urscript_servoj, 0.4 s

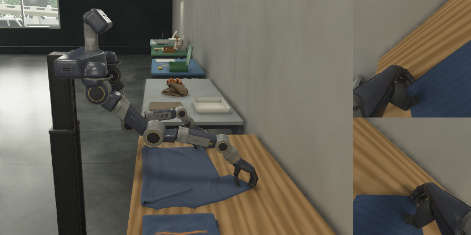R joints -1 55 14 24 -5 -41 -11, 726 -213 816, 1 0 -100, 100 4 1, 40, tips 15 19 124, 21 74 125, 4 74 125, -12 75 122, -27 77 109. L joints 26 24 -23 73 11 -58 -2, 585 270 815, 1 -1 -100, -100 -3 -1, 34, tips 15 -23 124, 21 -72 125, 4 -71 125, -12 -71 121, -28 -73 109. Torso joints 634. Base. Camera 306 -1713 1572, 7 96 -28, 100 -7 1
servoj([-0.0114, 0.9529, 0.2459, 0.4260, -0.0794, -0.7219, -0.1982]) # right
rq_move(149) # right
set_thumb([0.015, 0.019, 0.124]) # right
set_index([0.021, 0.074, 0.125]) # right
set_middle([0.004, 0.074, 0.125]) # right
set_ring([-0.012, 0.075, 0.122]) # right
set_little([-0.027, 0.077, 0.109]) # right
servoj([0.4614, 0.4234, -0.4060, 1.2796, 0.1950, -1.0181, -0.0422]) # left
rq_move(166) # left
set_thumb([0.015, -0.023, 0.124]) # left
set_index([0.021, -0.072, 0.125]) # left
set_middle([0.004, -0.071, 0.125]) # left
set_ring([-0.012, -0.071, 0.121]) # left
set_little([-0.028, -0.073, 0.109]) # left
set_torso([0.634])
set_base([0.000, 0.000, 0.0000])

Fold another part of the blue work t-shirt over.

servoj([-0.0102, 0.9473, 0.2465, 0.4287, -0.0777, -0.7232, -0.2013]) # right
rq_move(179) # right
set_thumb([0.016, 0.030, 0.122]) # right
set_index([0.021, 0.069, 0.124]) # right
set_middle([0.004, 0.071, 0.124]) # right
set_ring([-0.012, 0.069, 0.122]) # right
set_little([-0.027, 0.071, 0.109]) # right
servoj([0.4606, 0.4214, -0.4061, 1.2767, 0.1935, -1.0153, -0.0414]) # left
rq_move(189) # left
set_thumb([0.016, -0.031, 0.123]) # left
set_index([0.021, -0.068, 0.124]) # left
set_middle([0.004, -0.069, 0.124]) # left
set_ring([-0.012, -0.066, 0.121]) # left
set_little([-0.028, -0.068, 0.109]) # left
